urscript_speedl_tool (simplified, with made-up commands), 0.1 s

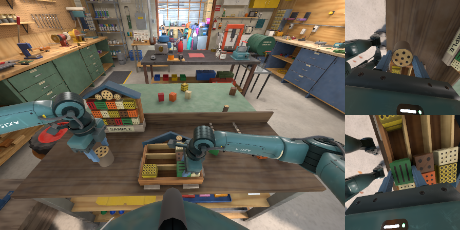R 50 496 249, -22 97 5, -1 -5 100, 47. L -271 397 262, 0 100 0, 8 0 100, 55. Base. Head 0 40. Camera 586, 0 64 77, 100 0 0

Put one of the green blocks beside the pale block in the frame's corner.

right: speedl(in_tool([-0.004, -0.003, 0.021, 0.03, 0.00, 0.00]), a=5)
right: rq_move(168)
left: speedl(in_tool([0.000, 0.000, 0.000, 0.00, 0.00, 0.00]), a=5)
left: rq_move(149)
set_base([0.000, 0.000, 0.00])
set_head([0.00, 0.00])
